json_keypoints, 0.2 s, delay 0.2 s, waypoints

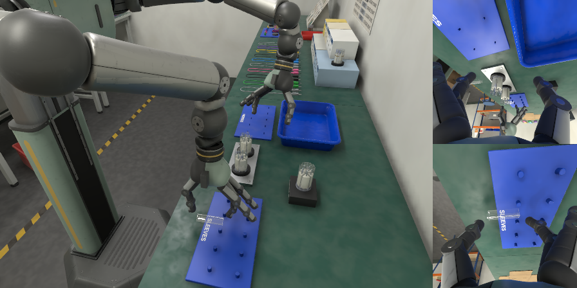R 526 -230 50, 2 -17 -99, 100 3 1, 75, tips 0 -48 145, 23 102 129, 0 45 147, -23 103 129. L 630 165 106, -15 -34 -93, 92 -39 0, 105, tips 0 62 145, 23 -102 129, 0 -61 147, -23 -102 129. Base. Camera 664 -664 568, -21 79 -58, 97 24 -3
{"right": {"points": [523.4, -209.8, 168.5, 478.0, -231.2, 49.6, 573.1, -228.6, 50.8], "thumb": [0.0, -47.7, 145.3], "index": [23.0, 102.4, 129.3], "middle": [0.0, 45.2, 146.8], "ring": [-23.0, 102.6, 129.0]}, "left": {"points": [647.2, 205.7, 217.7, 687.4, 140.4, 106.2, 571.8, 188.7, 106.6], "thumb": [0.0, 62.4, 145.1], "index": [23.0, -102.4, 129.3], "middle": [0.0, -60.5, 147.0], "ring": [-23.0, -102.4, 129.2]}, "base": [0.0, 0.0, 0.000]}

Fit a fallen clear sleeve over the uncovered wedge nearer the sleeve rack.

{"right": {"points": [518.7, -211.1, 169.6, 481.7, -234.6, 50.1, 566.3, -226.4, 52.6], "thumb": [0.0, -41.7, 145.3], "index": [23.0, 102.9, 129.5], "middle": [0.0, 38.2, 146.8], "ring": [-23.0, 102.5, 129.1]}, "left": {"points": [647.0, 206.0, 217.9, 687.6, 140.6, 106.3, 571.3, 189.2, 106.8], "thumb": [0.0, 62.8, 145.0], "index": [23.0, -102.3, 129.4], "middle": [0.0, -61.3, 146.9], "ring": [-23.0, -102.3, 129.3]}, "base": [-0.1, 0.2, 0.000]}
